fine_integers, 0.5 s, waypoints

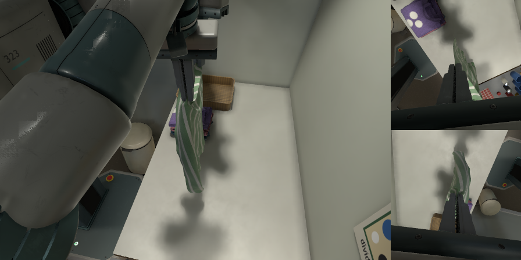R 525 -34 452, 2 19 -98, -99 -10 -4, 3. L 525 113 450, 2 -10 -99, 94 -34 5, 2. Base. Camera 623 -424 772, -14 66 -74, 98 19 -1
52492,-3408,45191,-22177,20000,1703,320,52454,11292,45037,24982,17457,-630,186,0,0,0

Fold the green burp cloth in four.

42811,-3846,44073,-23034,20063,2839,266,42251,10540,43955,24583,19156,-2001,29,1,-5,-2
